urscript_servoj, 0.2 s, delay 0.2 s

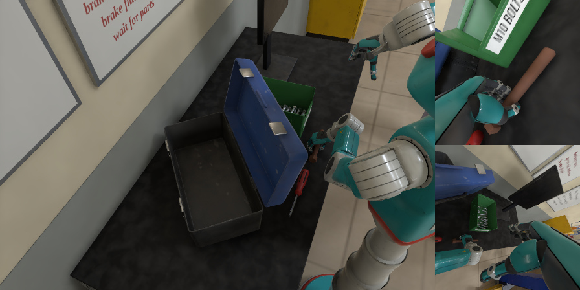R joints 127 9 -70 101 -87 110 -88, 252 39 1425, 0 0 -100, 100 0 0, 63, tips 10 -8 81, 14 69 82, 3 70 83, -8 70 80, -19 69 68. L joints 30 -8 -45 60 -22 -88 88, 357 24 1010, -4 4 -100, -71 -71 0, 10, tips 10 -22 81, 14 -42 82, 3 -43 82, -8 -43 81, -18 -43 72. Torso joints 609. Camera -214 512 1902, 62 -15 -77, -34 -93 -9
servoj([2.2126, 0.1495, -1.2155, 1.7570, -1.5225, 1.9219, -1.5294]) # right
rq_move(0) # right
set_thumb([0.010, -0.008, 0.081]) # right
set_index([0.014, 0.069, 0.082]) # right
set_middle([0.003, 0.070, 0.083]) # right
set_ring([-0.008, 0.070, 0.080]) # right
set_little([-0.019, 0.069, 0.068]) # right
servoj([0.5272, -0.1480, -0.7776, 1.0479, -0.3910, -1.5445, 1.5326]) # left
rq_move(214) # left
set_thumb([0.010, -0.022, 0.081]) # left
set_index([0.014, -0.042, 0.082]) # left
set_middle([0.003, -0.043, 0.082]) # left
set_ring([-0.008, -0.043, 0.081]) # left
set_little([-0.018, -0.043, 0.072]) # left
set_torso([0.609])

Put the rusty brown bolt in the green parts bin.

servoj([2.2132, 0.1492, -1.2149, 1.7581, -1.5217, 1.9224, -1.5279]) # right
servoj([0.5382, -0.1252, -0.8128, 1.0793, -0.3529, -1.5728, 1.5438]) # left
rq_move(255) # left
set_thumb([0.015, -0.052, 0.063]) # left
set_index([0.013, -0.021, 0.073]) # left
set_middle([0.003, -0.032, 0.079]) # left
set_ring([-0.008, -0.033, 0.078]) # left
set_little([-0.018, -0.038, 0.071]) # left
